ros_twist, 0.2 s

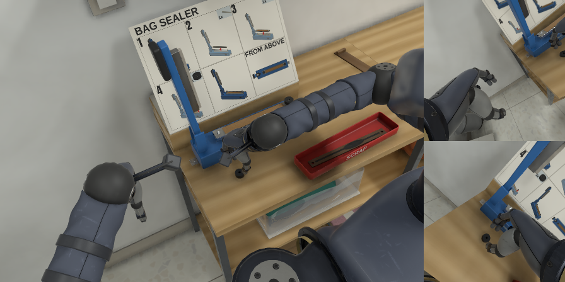R 470 94 57, -1 0 -100, 98 21 -1, 37, tips 14 21 124, 24 73 126, 6 73 125, -10 40 66, -22 39 59. L 398 357 183, 0 0 -100, -100 0 0, 70, tips 15 -5 124, 24 -89 125, 7 -89 125, -10 -40 66, -21 -39 60. Base. Camera -74 310 810, 64 -19 -74, -41 -90 -12

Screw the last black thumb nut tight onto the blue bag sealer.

right_twist: {linear: {x: -0.002, y: -0.002, z: -0.031}, angular: {x: 0.00, y: 0.00, z: 0.00}}
right_gripper: {position: 0.037}
right_thumb: {thumb_x: 0.000, thumb_y: 0.000, thumb_z: 0.000}
right_index: {index_x: 0.000, index_y: 0.000, index_z: 0.000}
right_middle: {middle_x: 0.000, middle_y: 0.000, middle_z: 0.000}
right_ring: {ring_x: 0.000, ring_y: 0.000, ring_z: 0.000}
right_little: {little_x: 0.000, little_y: 0.000, little_z: 0.000}
left_twist: {linear: {x: 0.000, y: 0.000, z: 0.000}, angular: {x: 0.00, y: 0.00, z: 0.00}}
left_gripper: {position: 0.070}
left_thumb: {thumb_x: 0.000, thumb_y: 0.000, thumb_z: 0.000}
left_index: {index_x: 0.000, index_y: 0.000, index_z: 0.000}
left_middle: {middle_x: 0.000, middle_y: 0.000, middle_z: 0.000}
left_ring: {ring_x: 0.000, ring_y: 0.000, ring_z: 0.000}
left_little: {little_x: 0.000, little_y: 0.000, little_z: 0.000}
cmd_vel: {linear: {x: 0.000, y: 0.000}, angular: {z: 0.00}}
